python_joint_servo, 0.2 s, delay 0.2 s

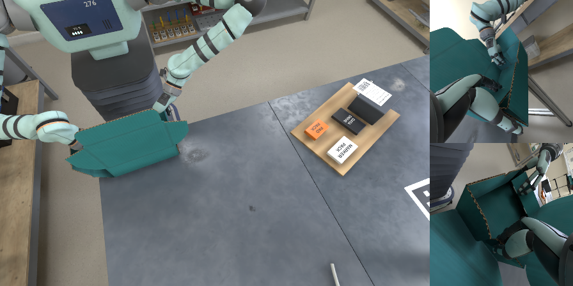R joints 48 40 -46 111 83 -87 -9, 456 -79 800, 26 -18 -95, -2 98 -19, 0, tips 13 32 104, 18 42 105, 5 42 104. L joints 80 73 -109 137 164 37 -102, 366 122 811, 11 -19 -98, -62 75 -22, 81, tips 13 7 104, 18 -86 105, 3 -88 105. Torso joints 204. Base. Camera 867 176 1483, -46 14 -88, 31 95 -2
right.servo_j([0.845, 0.705, -0.796, 1.931, 1.455, -1.512, -0.153])
right.gripper.move(0.000)
right.move_thumb(0.013, 0.032, 0.104)
right.move_index(0.018, 0.042, 0.105)
right.move_middle(0.005, 0.042, 0.104)
left.servo_j([1.398, 1.281, -1.896, 2.396, 2.868, 0.638, -1.772])
left.gripper.move(0.081)
left.move_thumb(0.013, 0.007, 0.104)
left.move_index(0.018, -0.086, 0.105)
left.move_middle(0.003, -0.088, 0.105)
torso.move(0.204)
base.move(0.000, 0.000, 0.000)

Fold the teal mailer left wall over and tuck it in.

right.servo_j([0.838, 0.700, -0.800, 1.917, 1.449, -1.506, -0.167])
right.move_thumb(0.017, 0.065, 0.086)
right.move_index(0.015, 0.021, 0.093)
right.move_middle(0.004, 0.035, 0.100)
left.servo_j([1.486, 1.261, -1.973, 2.373, 2.880, 0.622, -1.710])
left.gripper.move(0.080)
left.move_thumb(0.013, 0.008, 0.104)
left.move_index(0.017, -0.086, 0.105)
left.move_middle(0.003, -0.085, 0.105)
